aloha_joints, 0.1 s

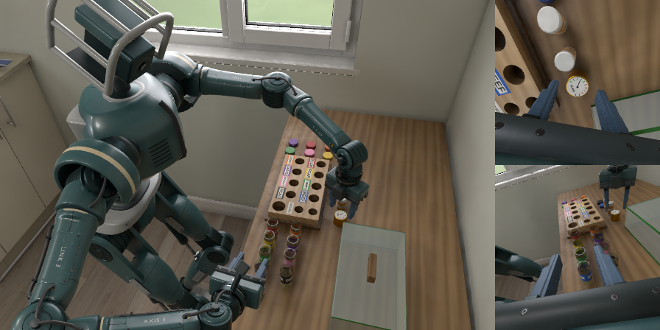R joints 39 77 -52 105 -31 59 -88, 405 -224 960, 8 94 -34, 100 -9 -1, 48. L joints 88 8 -101 50 -85 81 -78, 590 75 864, -2 2 -100, 87 -50 -2, 54. Torso joints 366. Base. Camera 578 -738 1752, -23 71 -67, 96 27 -5
[1.527, 0.139, -1.766, 0.869, -1.475, 1.412, -1.367, 0.49, 0.681, 1.343, -0.907, 1.832, -0.541, 1.023, -1.538, 0.44, 0.366, 0.000, 0.000, 0.000]

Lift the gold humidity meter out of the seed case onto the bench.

[1.613, 0.155, -1.755, 0.901, -1.427, 1.481, -1.358, 0.49, 0.682, 1.344, -0.907, 1.833, -0.541, 1.023, -1.537, 0.44, 0.366, 0.000, 0.000, 0.000]
